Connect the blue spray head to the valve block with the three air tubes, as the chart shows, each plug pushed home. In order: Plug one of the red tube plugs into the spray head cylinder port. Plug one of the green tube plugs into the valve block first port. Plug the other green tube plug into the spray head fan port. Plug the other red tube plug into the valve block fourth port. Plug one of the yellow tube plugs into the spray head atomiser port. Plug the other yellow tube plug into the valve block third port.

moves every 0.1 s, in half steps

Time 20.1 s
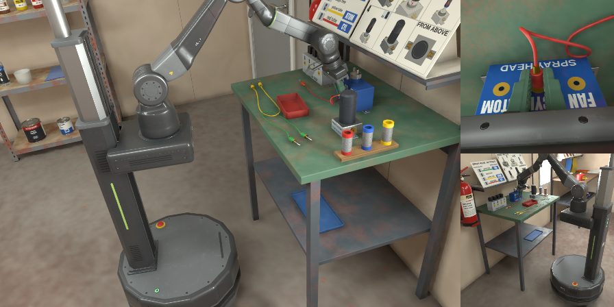C532 R590663595532594509474499596014e497553587

hold
hold
hold
hold
hold
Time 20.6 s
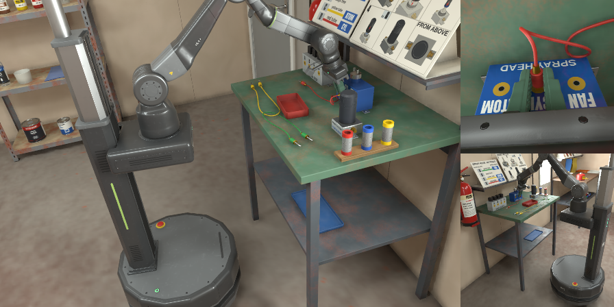C532 R590663595532594509474499596014e497553587

hold
R511498502
R514498503
hold
hold
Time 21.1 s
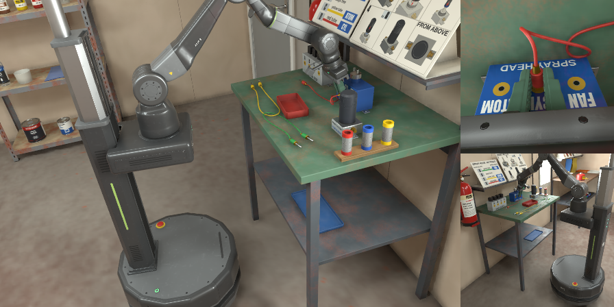C532 R590663595531595509474499596014e497554587

hold
R507500500
R502500499
R498498497
R495498496
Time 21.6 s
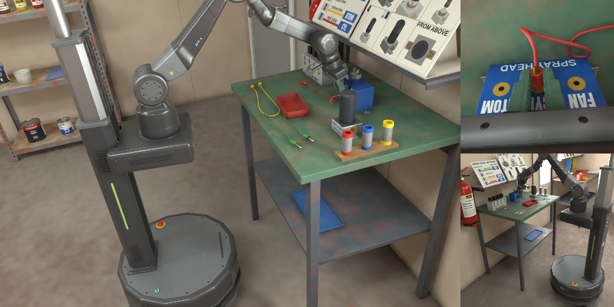C532 R590664595532594509474499596014e496553587

hold
hold
hold
hold
hold
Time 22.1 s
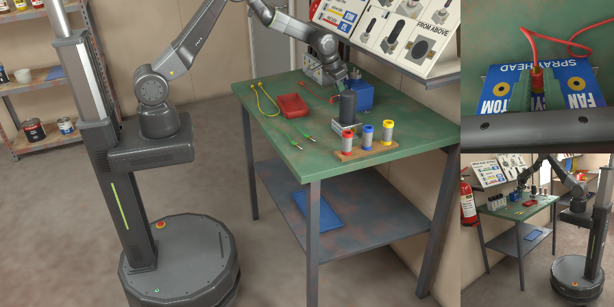C532 R590664595533594510473499596014e496552587

hold
hold
hold
hold
hold
